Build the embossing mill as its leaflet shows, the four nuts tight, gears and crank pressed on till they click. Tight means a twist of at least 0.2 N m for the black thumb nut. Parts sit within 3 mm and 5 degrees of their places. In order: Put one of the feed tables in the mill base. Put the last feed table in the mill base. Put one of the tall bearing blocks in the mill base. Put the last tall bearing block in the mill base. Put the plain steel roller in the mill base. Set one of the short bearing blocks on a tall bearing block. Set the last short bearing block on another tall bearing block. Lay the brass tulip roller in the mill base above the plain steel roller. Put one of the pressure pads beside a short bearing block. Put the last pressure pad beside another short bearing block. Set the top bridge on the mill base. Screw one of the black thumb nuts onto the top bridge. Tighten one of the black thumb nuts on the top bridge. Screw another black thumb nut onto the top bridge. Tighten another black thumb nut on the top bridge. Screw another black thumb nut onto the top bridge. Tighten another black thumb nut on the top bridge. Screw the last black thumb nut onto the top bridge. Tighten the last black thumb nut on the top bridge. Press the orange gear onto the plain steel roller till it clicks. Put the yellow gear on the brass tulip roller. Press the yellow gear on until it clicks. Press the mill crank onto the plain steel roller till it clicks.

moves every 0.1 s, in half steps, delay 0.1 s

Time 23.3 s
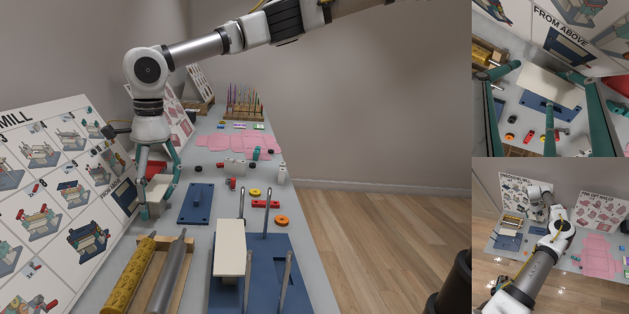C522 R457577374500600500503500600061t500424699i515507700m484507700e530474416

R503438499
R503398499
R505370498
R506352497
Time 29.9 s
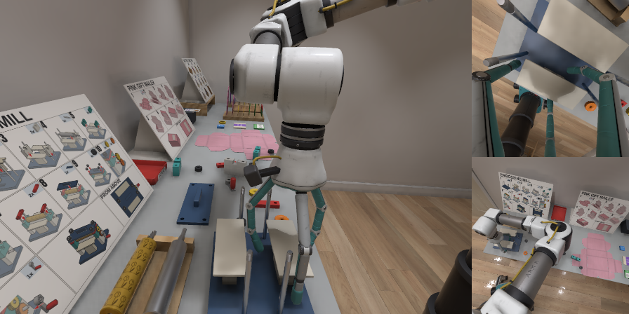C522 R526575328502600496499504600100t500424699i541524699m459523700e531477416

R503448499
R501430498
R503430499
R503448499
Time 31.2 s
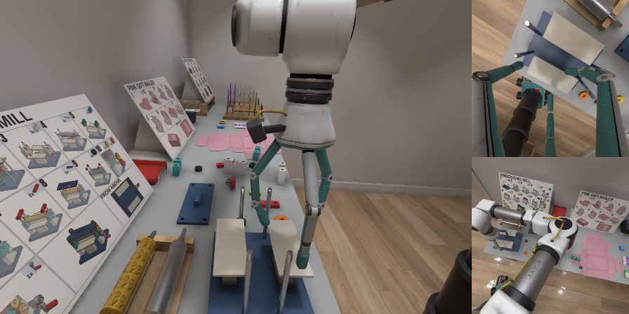C522 R526558328502600496499504600084t500432699i534520700m466520700e530471418

R489402567500508500500t500512500i496498500m504498500
R482426600503510499500t500512500
R477456622503512499500t500512500e559456609
R475478634503512499500t500512500e570458613
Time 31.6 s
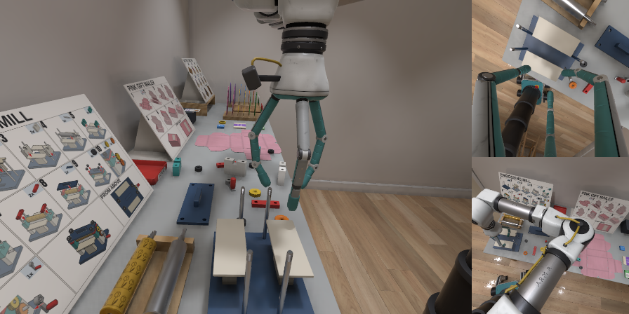C522 R524544339501600496503504600066t500448699i529517700m471517700e533463427

R473490638503512499500t500512500
R474496640503514499500t500512500
R474496640502514501500t500504500i494497499m506497499
R474498640502514501500t500516496i477487493m523487493
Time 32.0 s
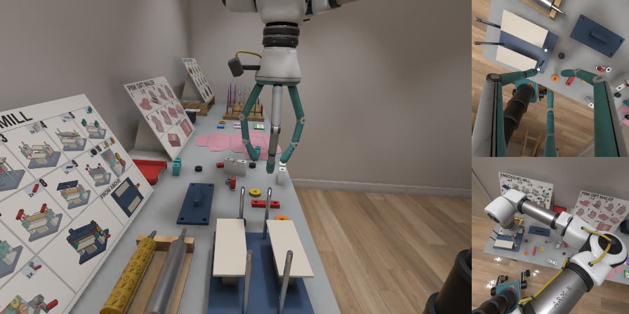C522 R519543361501600497510503599055t500463699i528517700m472517700e544457445

R473496642504514502500t500504500i501500500m499500500
R471498641504514502500t500501501
R472498640504514502500
R474498640503514499500m495503501
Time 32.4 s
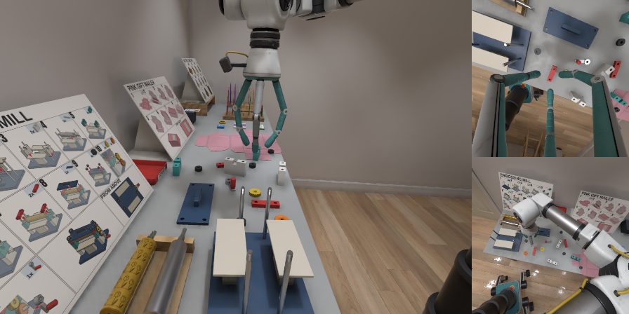C522 R515543384501600498518502598048t500468699i526515699m474515699e558453458

R474496640502514501500
R473496642502514501500
R473498642502514501500
R472504640504514502500
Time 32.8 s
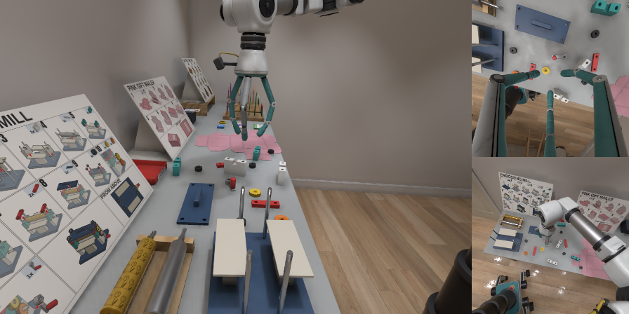C522 R510543406501600499525501597052t500467700i528516699m472516700e571448466

R474524632504512502500
R477550617504510502500
R484582587502508501500
R490606556
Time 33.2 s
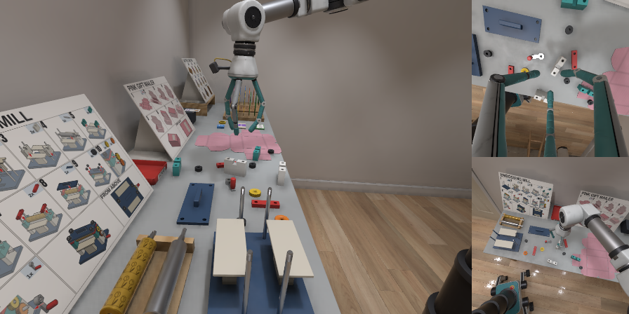C522 R506548427500600500531500595052t500467700i528516699m472516700e579445469

R496608528
R500592512
R503558504
R504530500
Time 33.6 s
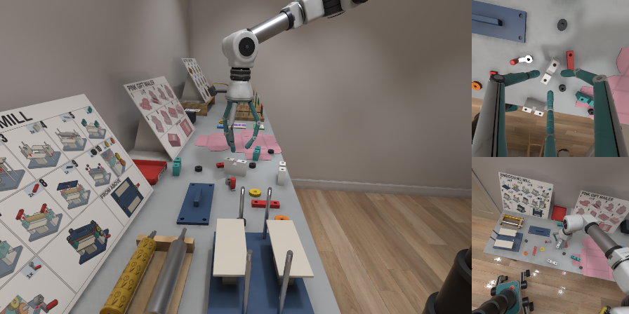C522 R505564432501600500533500594052t500467700i528516699m472516700e575448468

hold
hold
hold
hold
R502514501
